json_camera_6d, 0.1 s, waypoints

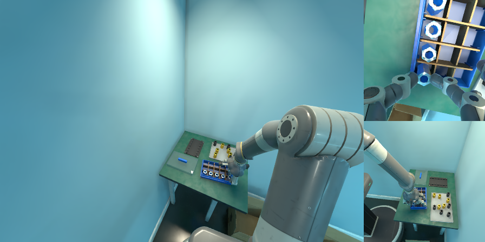R 314 359 786, 0 76 65, 14 -64 75, 18, tips 0 -22 175, 30 95 176, 0 19 178, -30 95 176. Base. Camera 1637, 0 -79 -62
{"arm": {"position": [0.314, 0.359, 0.786], "rotation": [-0.989, -0.095, 0.109, 0.145, -0.641, 0.753], "gripper": 0.018, "thumb": [0.000, -0.022, 0.175], "index": [0.030, 0.095, 0.176], "middle": [0.000, 0.019, 0.178], "ring": [-0.030, 0.095, 0.176]}, "base": [0.000, 0.000, 0.000]}

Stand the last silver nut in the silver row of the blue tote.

{"arm": {"position": [0.314, 0.365, 0.790], "rotation": [-0.989, -0.095, 0.109, 0.145, -0.645, 0.750], "gripper": 0.003, "thumb": [0.000, -0.011, 0.171], "index": [0.030, 0.095, 0.176], "middle": [0.000, 0.001, 0.170], "ring": [-0.030, 0.095, 0.176]}, "base": [0.000, 0.000, 0.001]}
